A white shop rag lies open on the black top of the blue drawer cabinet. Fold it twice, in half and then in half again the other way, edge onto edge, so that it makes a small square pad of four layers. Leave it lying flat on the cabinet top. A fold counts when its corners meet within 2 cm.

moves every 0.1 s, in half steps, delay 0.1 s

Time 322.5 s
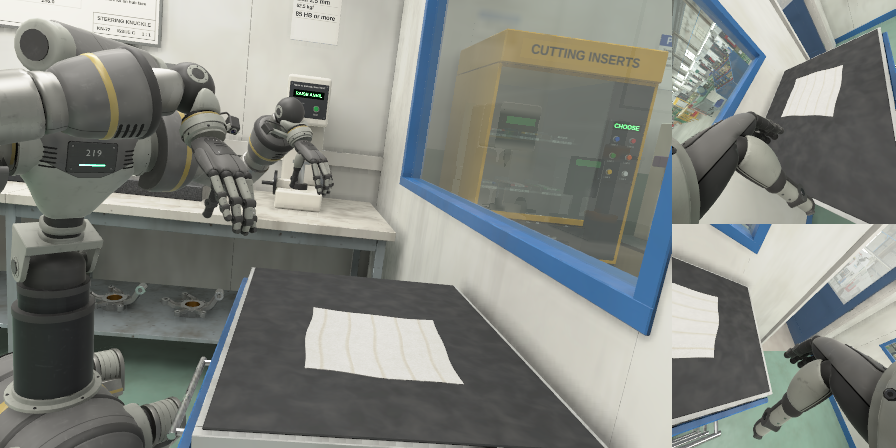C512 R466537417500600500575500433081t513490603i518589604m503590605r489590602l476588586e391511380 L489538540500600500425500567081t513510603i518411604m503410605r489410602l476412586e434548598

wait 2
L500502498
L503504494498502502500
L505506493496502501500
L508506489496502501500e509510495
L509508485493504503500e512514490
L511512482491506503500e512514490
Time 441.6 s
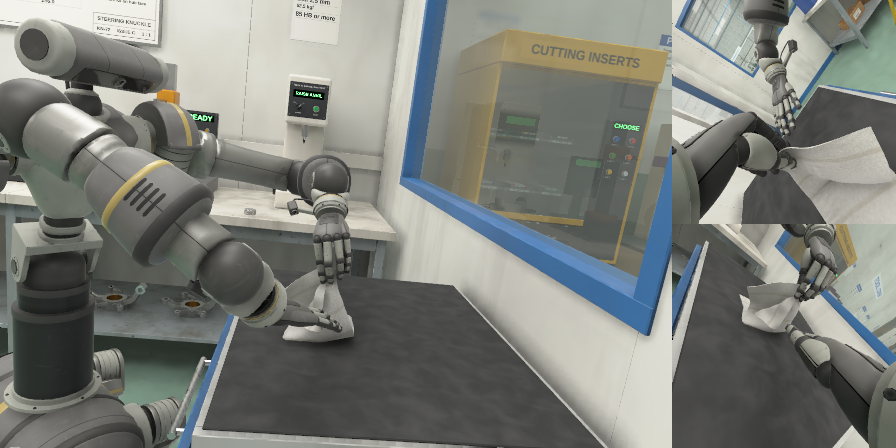C512 R493583410512598517558479578025t547587563i523621581m504629585r485622582l466603572e410509397 L505565450519596478510521597000t513466606i518454606m505455607r489462602l477460592e485536558

hold
hold
hold
hold
hold
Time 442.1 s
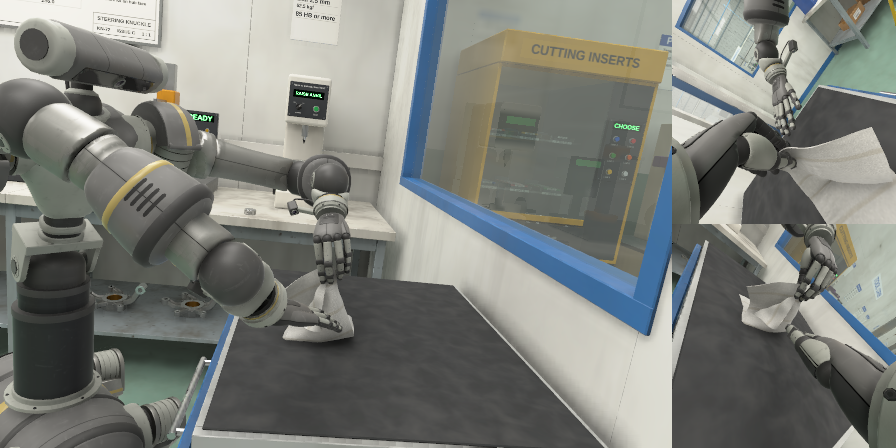C512 R493583410512598517559479578025t547587563i523621581m504629585r485622582l466603572e410509397 L505565450519596478510521597000t513466606i518454606m505455607r489462602l477460592e485536558

hold
hold
hold
hold
hold
hold
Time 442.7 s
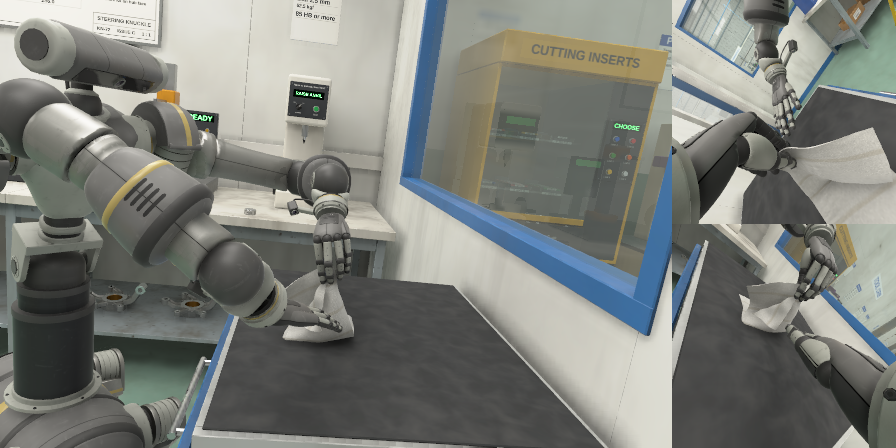C512 R493583410512598517559479578025t547587563i523621581m504629585r485622582l466603572e410509397 L505565450519596478510521597000t513466606i518454606m505455607r489462602l477460592e485536558

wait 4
Ri500501498
Rt506496502i499498502m500499502
Rt518478513i498490510m500492508r500497503
Rt516453529i496479517m500481514r502489510l503496504
Rt492431538i496479515m500469516r503482514l506491509
Rt454421530i497480511m499473512r504473516l508489511
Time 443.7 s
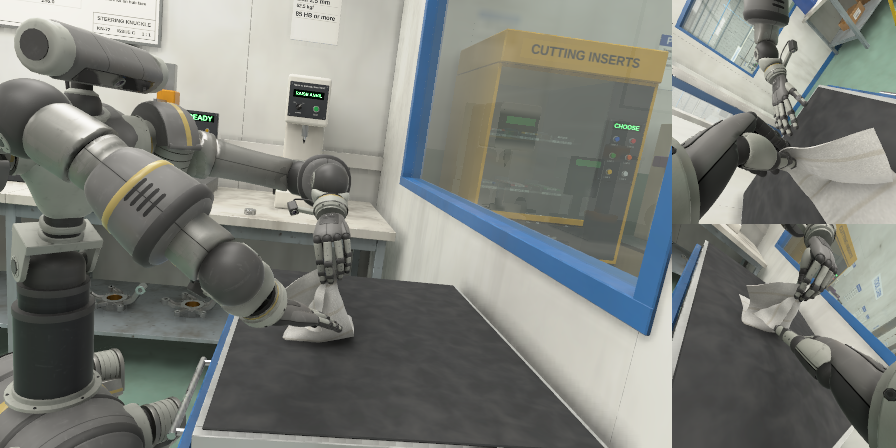C512 R493583410512598517559479578038t565560580i520605596m504616596r486615588l468601574e410509397 L505565450519596478510521597000t513466606i518454606m505455607r489462602l477460592e485536558

Rt450441516i499489505l507488510
Rt468468502m500489502r501486506l505491507
Rt485487497m500494501l502496503
Rt494500499i500499500m500495500r500497501l501498502
R506500503502502502500t496505500i500497500m500494500r500495500l501497502
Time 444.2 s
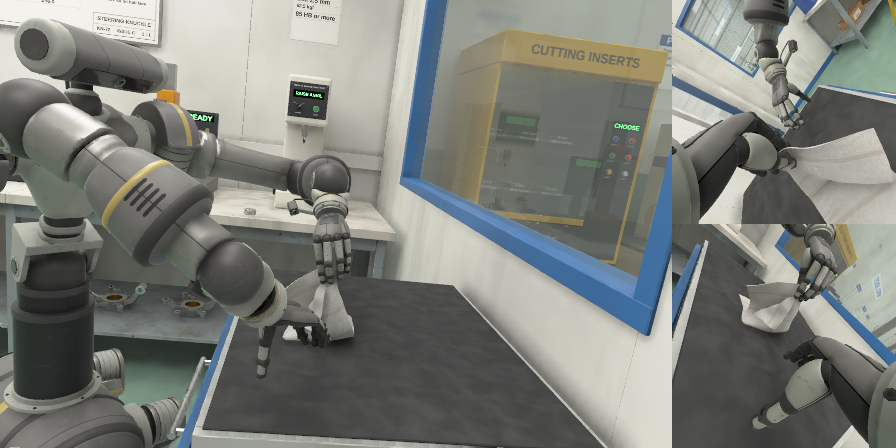C512 R493583410512598517559479578081t517492604i518587605m503591605r489591602l476588585e410509397 L505565450519596478510521597000t513466606i518454606m505455607r489462602l477460592e485536558

R511498508505506505500t498510501i500494500m500492500r500492500l501494503
R517496517511512508500t499511500i500493499m500490500r500489500l501492504
R526494525514516513500t500511501i500494499m500489501r500489500l500492504e512520512
R529494532516520515500t500511500i500494499m500489500r500489500l500494503e512524510
R527496533518522515500t500512500i500492500m500488500r500489500l500493502e510520510
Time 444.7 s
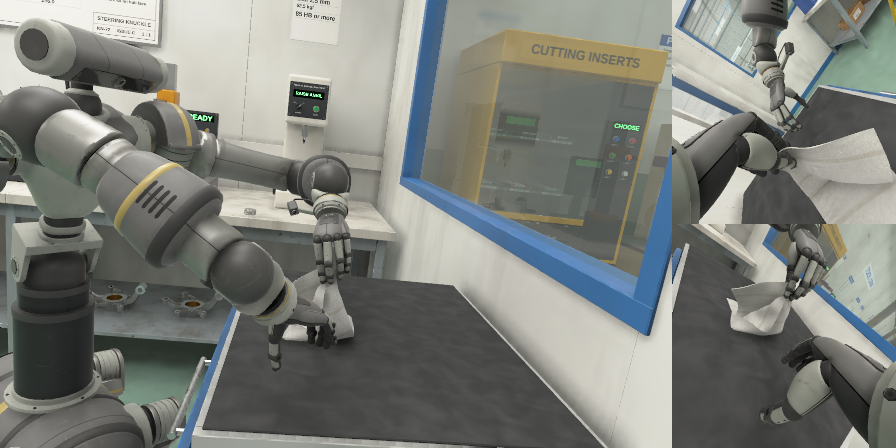C512 R497582413507597523566478572062t513503604i517577606m503579605r489579602l477580590e412512400 L505565450519596478510521597000t513466606i518454606m505455607r489462602l477460592e485536558

R525496533518522513500t500505500i500490500m500488500r500489500l500491501e510516512
R522498534516520513500t500504500i500489500m500493500r500495500l500490501e510514512
R522498536516520513500t500503500i500495500m500495500r500495500l500495500e510512512
R520498536518522515500t500503500i500496500m500497500r500496500l500495500e508510512
R518498536518522515500t500499500i500499500m500500501e506506511
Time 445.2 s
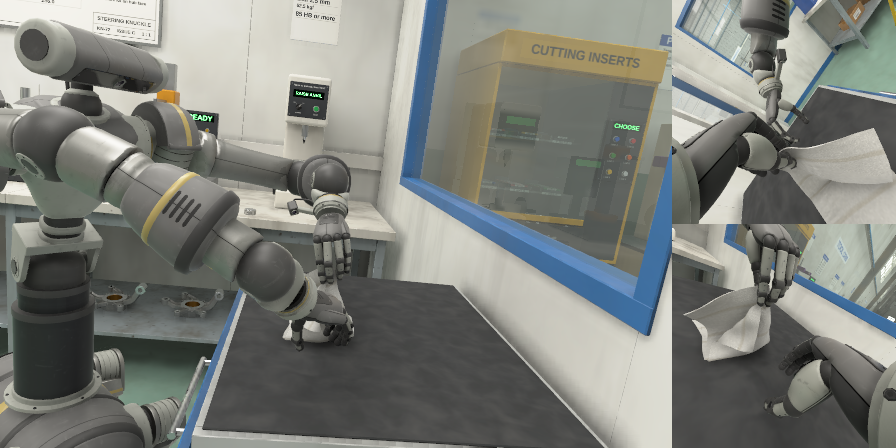C512 R503582423500593538582478553039t513513605i517564605m503565605r489566602l477568592e415517403 L505565450519596478510521597000t513466606i518454606m505455607r489462602l477460592e485536558

R514500537516520513500t500504500i500496500m500499500e506504509
R512502537516518513500t499500500i500499500e505502507
R510500532514516511500t500502500i500498500e503502505
R506500525507512507500i500501500m500499500e502498502
R503500517502504502500e501498504
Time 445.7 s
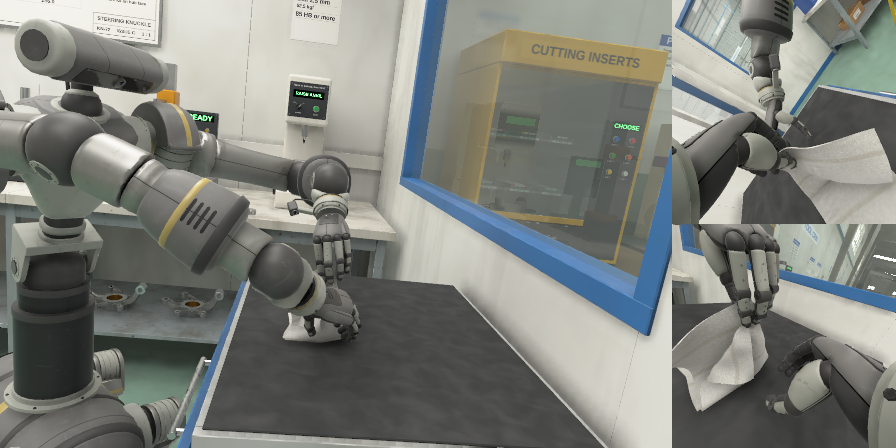C512 R507581433497586552593483534034t512516605i517561605m503563605r489563602l477565592e417518406 L505565450518596478510521597000t513466606i518454606m505455607r489462602l477460592e485536558

R501500508
hold
L500500498
R500498500
hold
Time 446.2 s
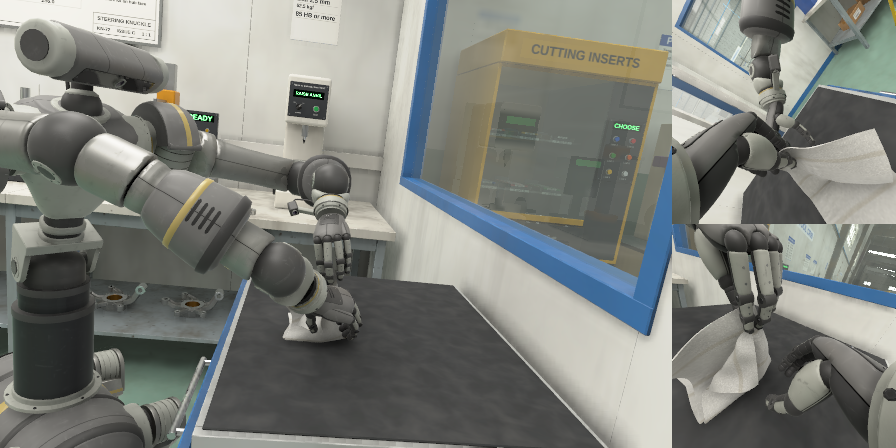C512 R507581436497585552593484532034t513516605i517562605m503563605r489563602l477565592e417518406 L505565450518596478510521597000t513466606i518454606m505455607r489462602l477460592e485536558

hold
hold
hold
hold
hold
